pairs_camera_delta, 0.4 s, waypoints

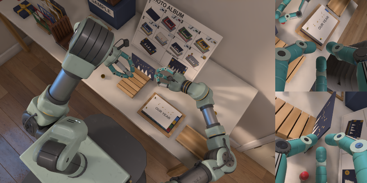R 105 -85 1034, -71 -39 58, 65 -68 34, 14, tips 0 -15 147, 13 8 146, -13 8 146. L -35 -78 882, 65 60 47, 28 40 -88, 19, tips 0 18 147, 15 -9 147, -15 -9 147. Base. Camera 1802, 2 -42 -91

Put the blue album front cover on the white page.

R: position x=-19 y=-13 z=+17 rotation rx=+0.0 ry=+0.1 rz=+0.0 grip=+1 thumb thumb_x=+0 thumb_y=+0 thumb_z=-1 index index_x=+0 index_y=+0 index_z=+0 middle middle_x=+0 middle_y=+0 middle_z=+0 | L: position x=+0 y=+0 z=+0 grip=+1 thumb thumb_x=+0 thumb_y=+0 thumb_z=+0 index index_x=+0 index_y=+0 index_z=+0 middle middle_x=+0 middle_y=+0 middle_z=+0 | base forward=+0 left=+0 turn_left=+0.0
